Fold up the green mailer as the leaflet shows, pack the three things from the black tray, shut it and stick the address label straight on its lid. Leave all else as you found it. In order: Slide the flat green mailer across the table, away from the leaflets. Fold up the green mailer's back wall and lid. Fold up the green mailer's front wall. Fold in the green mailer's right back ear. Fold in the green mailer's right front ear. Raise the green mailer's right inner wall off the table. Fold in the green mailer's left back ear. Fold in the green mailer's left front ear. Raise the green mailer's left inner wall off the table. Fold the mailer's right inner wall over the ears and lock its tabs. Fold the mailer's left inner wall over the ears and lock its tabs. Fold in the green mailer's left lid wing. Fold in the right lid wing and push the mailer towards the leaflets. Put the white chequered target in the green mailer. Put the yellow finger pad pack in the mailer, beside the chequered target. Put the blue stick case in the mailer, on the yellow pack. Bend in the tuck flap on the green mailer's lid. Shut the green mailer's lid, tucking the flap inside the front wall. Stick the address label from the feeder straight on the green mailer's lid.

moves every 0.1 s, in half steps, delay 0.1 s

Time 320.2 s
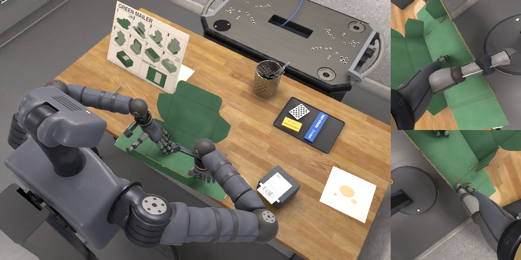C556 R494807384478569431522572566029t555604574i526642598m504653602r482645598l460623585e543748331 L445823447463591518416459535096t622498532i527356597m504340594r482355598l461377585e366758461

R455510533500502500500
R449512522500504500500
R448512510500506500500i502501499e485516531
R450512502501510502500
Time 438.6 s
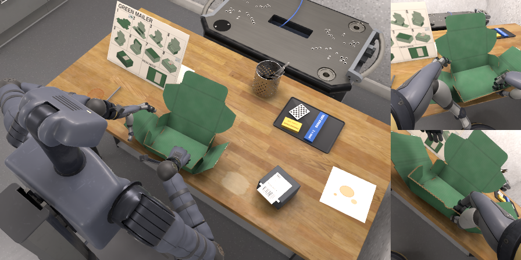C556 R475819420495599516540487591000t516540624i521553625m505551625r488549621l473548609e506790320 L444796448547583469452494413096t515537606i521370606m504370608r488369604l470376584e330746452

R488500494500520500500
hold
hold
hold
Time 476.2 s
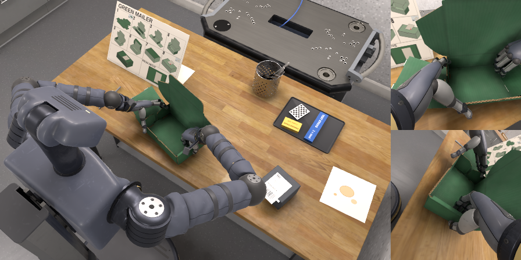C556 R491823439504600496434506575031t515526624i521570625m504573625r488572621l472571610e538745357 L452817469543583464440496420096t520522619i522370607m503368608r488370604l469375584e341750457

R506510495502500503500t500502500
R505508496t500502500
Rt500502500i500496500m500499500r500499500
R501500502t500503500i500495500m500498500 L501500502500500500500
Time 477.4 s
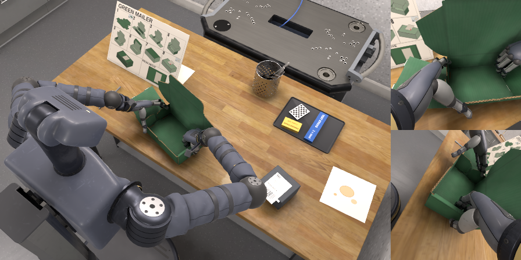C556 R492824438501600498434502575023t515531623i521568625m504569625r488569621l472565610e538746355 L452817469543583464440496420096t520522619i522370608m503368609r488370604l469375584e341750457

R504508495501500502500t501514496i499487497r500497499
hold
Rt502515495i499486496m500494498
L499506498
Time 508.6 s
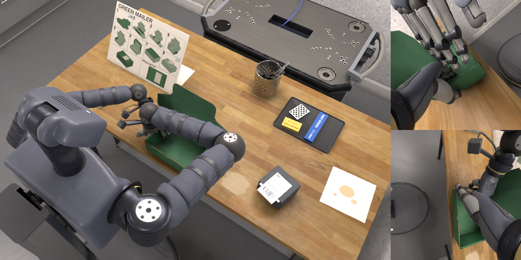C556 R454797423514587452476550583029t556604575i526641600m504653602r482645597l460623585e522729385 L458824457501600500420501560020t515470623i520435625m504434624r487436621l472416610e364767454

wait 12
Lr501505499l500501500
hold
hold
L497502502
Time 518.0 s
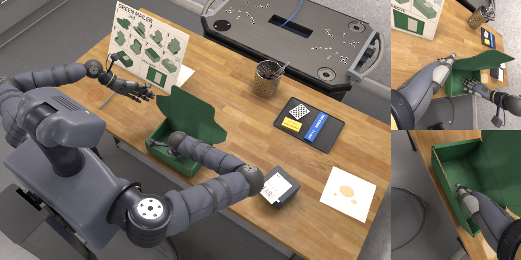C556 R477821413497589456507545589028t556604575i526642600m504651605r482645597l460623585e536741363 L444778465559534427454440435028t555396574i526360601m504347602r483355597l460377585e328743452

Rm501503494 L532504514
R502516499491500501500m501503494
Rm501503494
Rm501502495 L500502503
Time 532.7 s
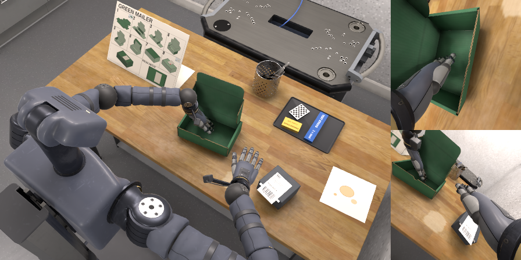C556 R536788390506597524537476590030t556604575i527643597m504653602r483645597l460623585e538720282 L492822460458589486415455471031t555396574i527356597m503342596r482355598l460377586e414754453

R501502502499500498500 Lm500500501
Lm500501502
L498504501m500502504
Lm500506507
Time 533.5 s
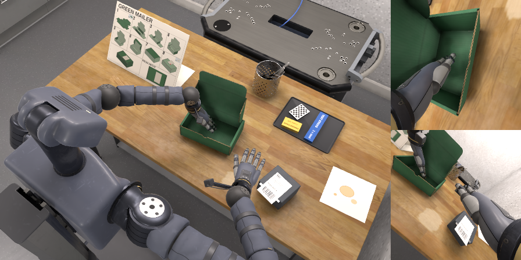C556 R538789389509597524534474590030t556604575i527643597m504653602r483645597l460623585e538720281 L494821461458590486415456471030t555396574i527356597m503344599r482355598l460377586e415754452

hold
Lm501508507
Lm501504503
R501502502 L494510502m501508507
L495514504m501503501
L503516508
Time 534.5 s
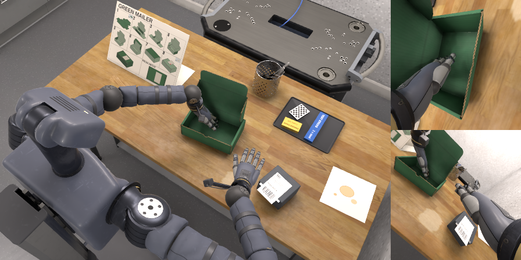C556 R538789389509597524534474590030t556604575i527643597m504653602r483645597l460623585e538720282 L498822465460591487414458471028t555396574i527356597m507349602r482355598l460377586e420753450

L507484513m496501503e527476490
R501500502 L497462485496490508500
L493446449498476504500m498502504
R497496500502500499500 L485438432500476503500m500499500
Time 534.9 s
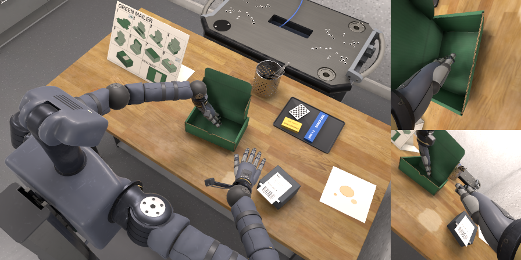C556 R539790390509597524534475590030t556604575i527643597m504653602r483645597l460623585e538720282 L500818466457589484417454469028t555396574i527356597m504348602r482355598l460377586e424748449

R499498498 L477432440498486501500m501499500
L467432462m501499499
L456434483500504500500e451478538
L441440501502510496500e439478542
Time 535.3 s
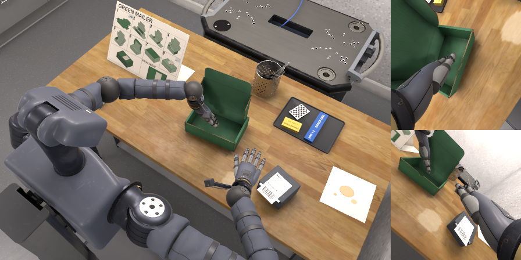C556 R538789389509597524534474590030t556604575i527643597m504653602r483645597l460623585e538720281 L496804454459589479421454460029t555396574i527356597m504347602r482355598l460377586e415747456

L426448514503510493500e419484541
L414458525503506490500e402490539
L406470531503502488500e389492534
L400482533505496484500
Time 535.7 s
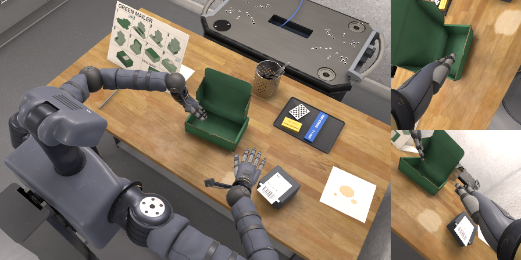C556 R538789389509597524534474590030t556604575i527643597m504653602r483645597l460623585e538720281 L481793456463592485416460463029t555396574i527356597m504347602r482355598l460377586e398743465

L399486534509492481500
L399488534512490479500
L397494532512488476500
L397498532516488474500
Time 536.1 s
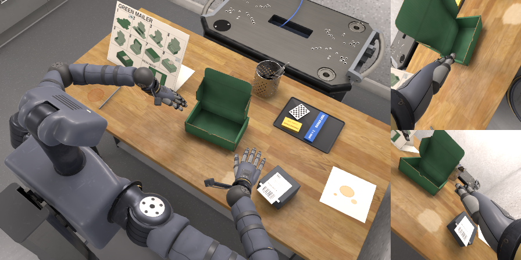C556 R538789390509597524534474590030t556604575i527643597m504653602r483645597l460623585e538720281 L460790464478597490413476456029t555396574i527356597m504347602r482355598l460377586e369742468

L396498531517486473500
L396500531518486470500
L396500531518486470500
L396500531518484470500
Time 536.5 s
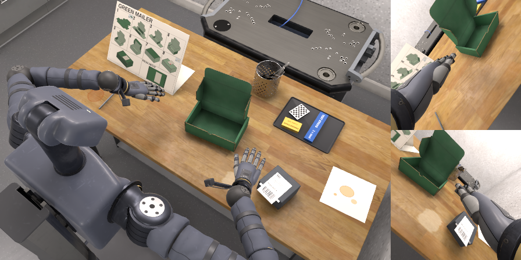C556 R538789390509597524534474590030t556604575i527643597m504653602r483645597l460623585e538720281 L438789471500600502416501446029t555396574i527356597m504347602r482355598l460377586e336738459

L397500532518484470500
L420502523514490478500
L464502509
L494502502
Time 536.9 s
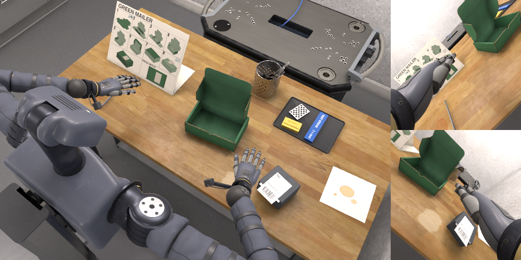C556 R538789389509597524534474590030t556604575i527643597m504653602r483645597l460623585e538720282 L418789478520597516424525440029t555396574i527356597m504347602r482355598l460377586e314722444

R501502502
hold
hold
hold
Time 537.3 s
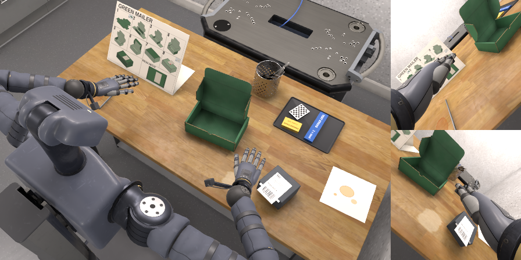C556 R538789390509597524534474590030t556604575i527643597m504653602r483645597l460623585e538720282 L417789478520597516425526440029t555396574i527356597m504347602r482355598l460377586e314722444

L497498500
L496498498
hold
hold
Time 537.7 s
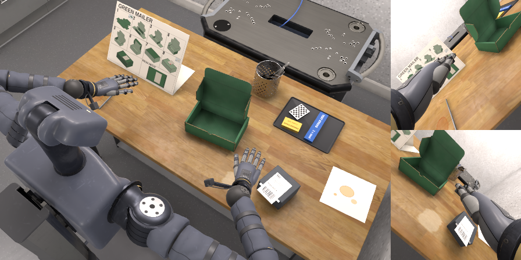C556 R538789390509597524534474590030t556604575i527643597m504653602r483645597l460623585e538720282 L417789478520597516425526439029t555396574i527356597m504347602r482355598l460377586e313721443

hold
hold
B503500500
B511500500
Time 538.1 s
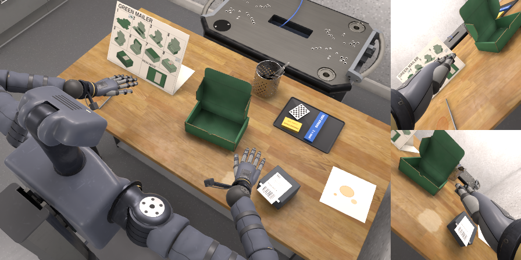C556 R538789390509597524534474590030t556604575i527643597m504653602r483645597l460623585e538720282 L416789478520597516425526439029t555396574i527356597m504347602r482355598l460377586e313721443

B524500500
L505504504500500500500 B537500501
B548500502
L504504505 B556500503
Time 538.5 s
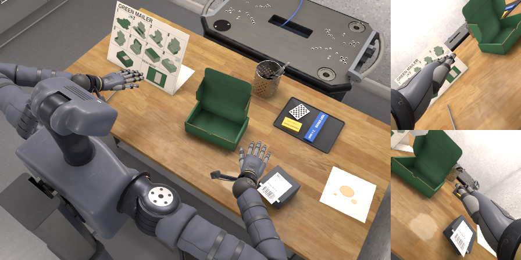C556 R545789399510596525535474590030t556604575i527643597m504653602r483645597l460623585e544720289 L424789487521596516425526440029t555396574i527356597m504347602r482355598l460377586e319721451

B561500502
B562500502
B560500501
B555500501
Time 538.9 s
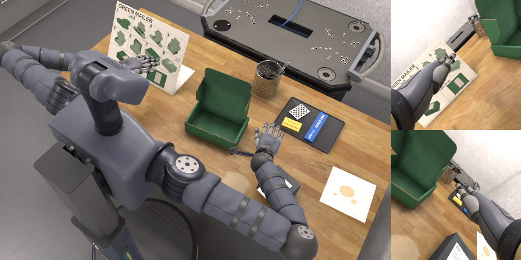C556 R561789421509597524534474590030t556604575i527643597m504653602r483645597l460623585e559720310 L439789509520597516425526439029t555396574i527356597m504347602r482355598l460377586e334721472

B547500500
B536500500
B524500500
B511500500
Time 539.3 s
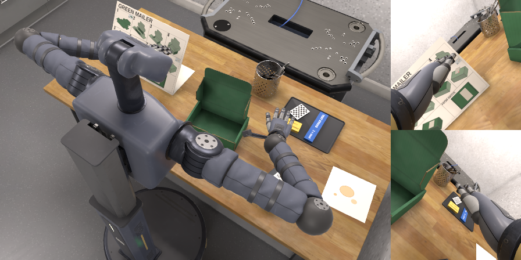C556 R572790437509597524534474590030t556604575i527643597m504653602r483645597l460623585e571720327 L450789524520597516425526439029t555396574i527356597m504347602r482355598l460377586e346721488

hold
hold
hold
hold
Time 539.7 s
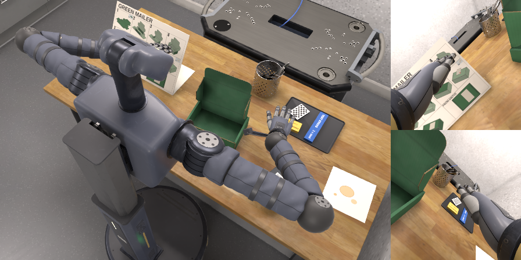C556 R572789437509597524534474590030t556604575i527643597m504653602r483645597l460623585e573720330 L450789525520597516425526439029t555396574i527356597m504347602r482355598l460377586e347721491

hold
hold
hold
hold
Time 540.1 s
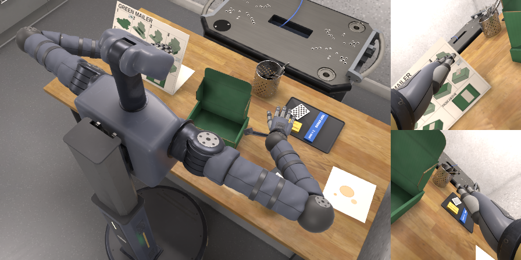C556 R573789437509597524534474590030t556604575i527643597m504653602r483645597l460623585e573720329 L451789525520597516425526439029t555396574i527356597m504347602r482355598l460377586e347721491

hold
hold
Rt509494503i499496505m500499502
Rt522470519i498488513m500489511r501495505l501499501
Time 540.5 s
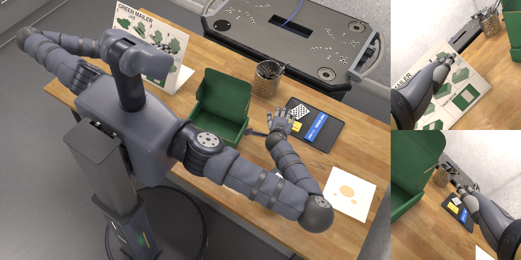C556 R573789437509597524534474590030t556603575i527643597m504653602r483645597l460623585e573720329 L451789525520597516425526439029t555396574i527356597m504347602r482355598l460377586e347721491

Rt515441536i496473522m500475517r502486513l503495506
Rt483417545i496472520m500468517r504475519l507489512
Rt446415531m500471512r504469518l509487512
Rt446443513i498487506m500480506l508487510
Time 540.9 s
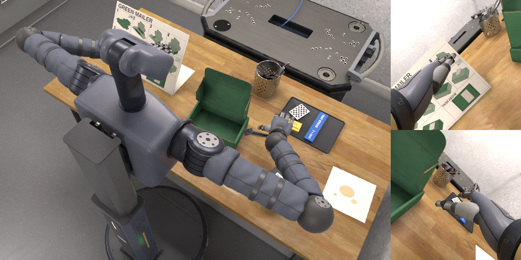C556 R573789437509597524534474590072t564532619i522616620m504623621r486625614l465615594e573720329 L451789525520597516425526439029t555396574i527356597m504347602r482355598l460377586e347721491

Rt469470499m500487503r501488504
Rt488488497l502497502
R501500502t493499499i500495502m500495500r500496500l501497502
R523510528497510502500m500495500r500495500l501497502 L492500499
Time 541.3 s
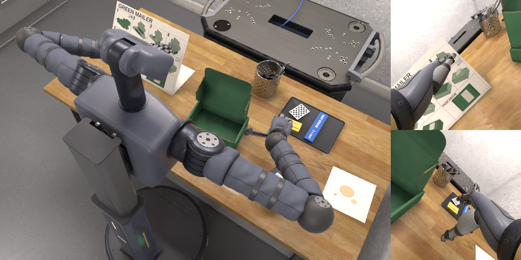C556 R573789437509597524534474590096t519489623i521606624m504606625r487607621l471605601e573720329 L451789525520597516425526439029t555396574i527356597m504347602r482355598l460377586e347721491

R550522563492520503500 L482500496
R564528582489524505500l501497502 L478500496
R565530584489526505500 L476502498
R564530582491528504500l500500501 L476500498
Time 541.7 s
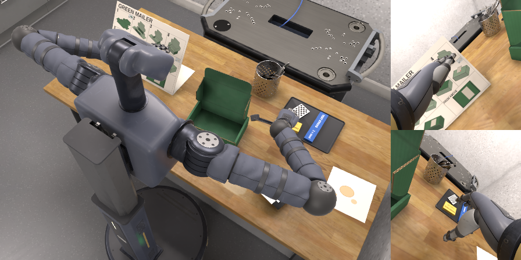C556 R583794451509598517547481586096t515492624i521602625m504602625r487603621l472601604e579725343 L447789524520597516425526439029t555396574i527356597m504347602r482355598l460377586e346718489

R566528581492528506500e520520606 L475500496
R567528583492526506500 L477500495
R567528583492526506500 L477500495
R567530583490526507500 L475500496
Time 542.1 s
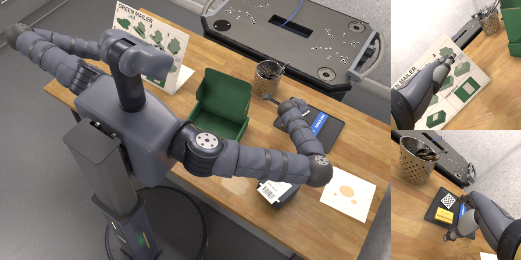C556 R597801468506599509564489576096t515492624i521602625m504602625r487603621l472600605e583730365 L442789523520597516425526439029t555396574i527356597m504347602r482355598l460377586e343713486

R567528583492528506500 L477500495
R566528581492528506500e476520618 L477500495
R565528577493526507500e467514622 L478500496
R546518553495518504500 L483500497
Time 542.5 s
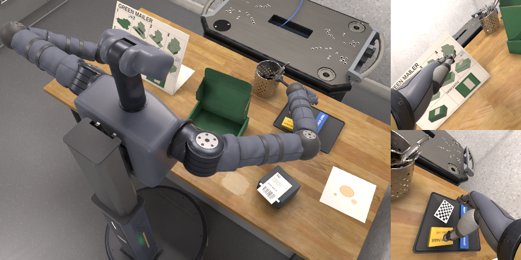C556 R611807486501600501579499562096t515492624i521602625m504602625r487603621l472600605e580735390 L436789522520597516425526439029t555396574i527356597m504347602r482355598l460377586e342708482

R518508522
hold
R502500496502500499500
hold
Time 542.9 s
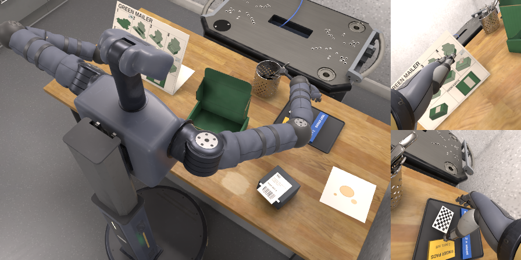C556 R615809491500600499582500557096t515492624i521602625m504602625r487603621l472600605e576736402 L435789522520597516425526439029t555396574i527356597m504347602r482355598l460377586e341707481

hold
hold
L500500500
R500498497 L501500502
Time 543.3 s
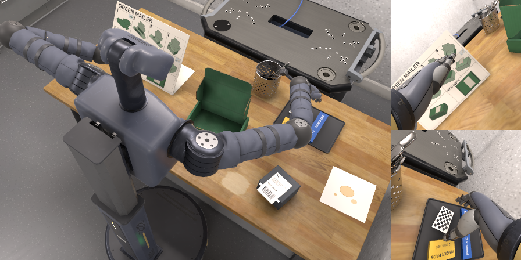C556 R615809491500600500582500557096t515492624i521602625m504602625r487603621l472600605e576736402 L435789522520597516425526439029t555396574i527356597m504347602r482355598l460377586e341707481

hold
hold
hold
R498526501t500502501i500499500r500498500l499500500
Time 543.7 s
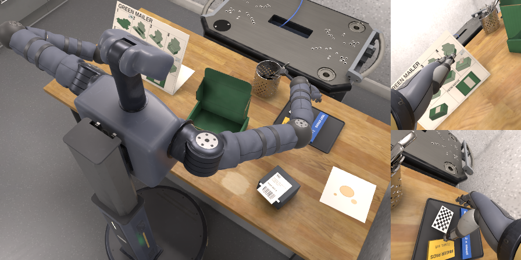C556 R615809490500600500582500557096t515492624i521602625m504602625r487603621l472600605e576736401 L435789523520597516425526439029t555396574i527356597m504347602r482355598l460377586e341707481

R500552500t500507502m500499500l499500500
R500560500500498500500t500501500i500499500m500498500l500501500
R501554502i500499500
R500548500
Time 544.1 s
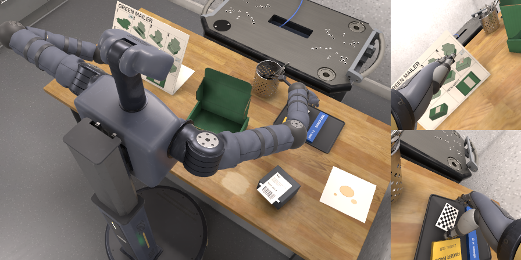C556 R615819491500600500582500558091t515495625i521601626m504601625r487601621l472600605e574741404 L435789523520597516425526439029t555396574i527356597m504347602r482355598l460377586e341707481

R500542500
R500526500
hold
hold
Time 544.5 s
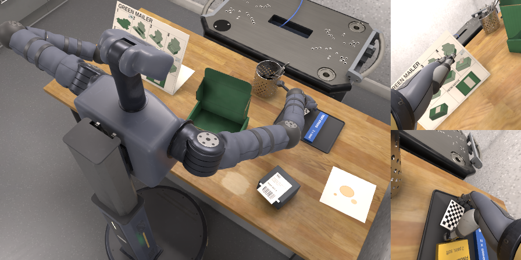C556 R615826491500600500582500558092t515493624i521600626m504600625r487601621l472601604e571746406 L435789522520597516425526439029t555396574i527356597m504347602r482355598l460377586e341707481

Rt500506500i500496500m500496500r500495500
Rm500495500r500494500l500499501
Rt500506500i500496500m500495500r500494500
Rt500506500i500496499m500494500r500494500l500498501
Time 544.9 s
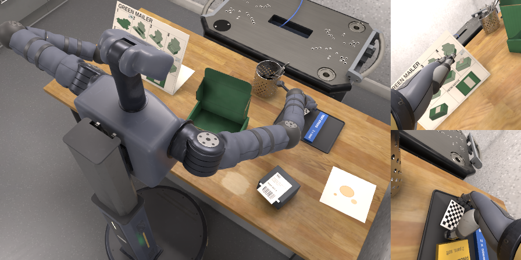C556 R615826491500600500582500558084t515499624i521596626m504599625r488596621l472600605e571746406 L435789523520597516425526439029t555396574i527356597m504347602r482355598l460377586e341707481

Rt500506500r500494500l500496502
Rt500502500i500499500m500494500r500499500l500495502
Ri500501500m500494500l500495502
Rm500494501
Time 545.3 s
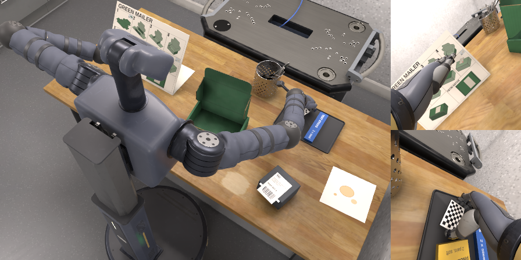C556 R615826491500600500581500558079t515501624i521594625m504595625r487593621l472594607e571746406 L435789523520597516425526439029t555396574i527356597m504347602r482355598l460377586e341707481

Rm500494500l500493502
Rt500508501i500495501m500498501r500498501l500497501
Rt500514501i500492501m500497500r500497501
Rt501520500i500490501m500495500
hold
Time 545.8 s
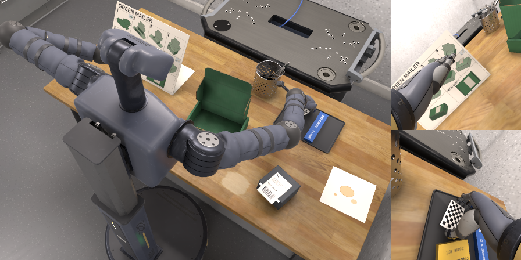C556 R615826491500600500582500558076t515502624i521593625m504594625r487593622l472589609e571746406 L435789522520597516425526439029t555396574i527356597m504347602r482355598l460377586e341707481

Rt501518500m500494500
Rt500517500
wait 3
R500500500
R500490500
R500472500
R496436498e525462477
R489402495e533444464
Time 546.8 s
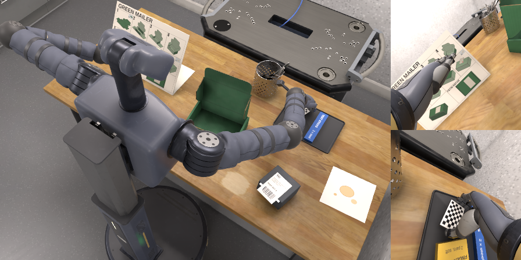C556 R615824491500600500582500558075t515503624i521593625m504593625r487593622l472589609e572744405 L435789523520597516425526439029t555396574i527356597m504347602r482355598l460377586e341707481

R479390488500498500500e535442455
R470394482500496500500e531446453
R460398479500496500500
R454400477498496501500
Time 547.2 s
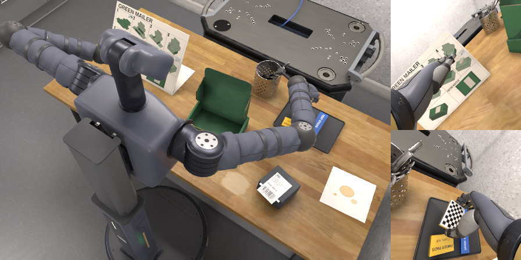C556 R611803488500600500581499559075t515503624i521593625m504593625r487593622l472589609e579733396 L435789522520597516425526439029t555396574i527356597m504347602r482355598l460377586e341707481

R449402473498496501500
R447400471501494502500
R447400471501494502500e511454460
R447402471498494501500e507456473
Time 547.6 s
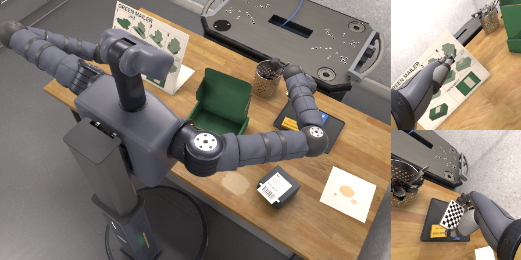C556 R600782483501600501579499562075t515503624i521593625m504593625r487593622l472589609e583724386 L435789523520597516425526439029t555396574i527356597m504347602r482355598l460377586e341707481

R446404472e505460477
R444408474498494501500e502460479
R437414474498492501500
R426424472498492501500
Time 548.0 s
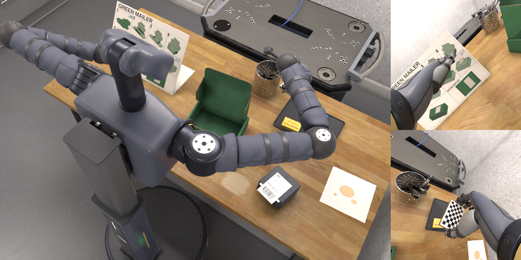C556 R589761476500600500576499564075t515503624i521593625m504593625r487593622l472589609e584715380 L435789523520597516425526439029t555396574i527356597m504347602r482355598l460377586e341707481

R417436473500492500500
R410446474500490500500
R403456474498488501500
R396462476498486501500
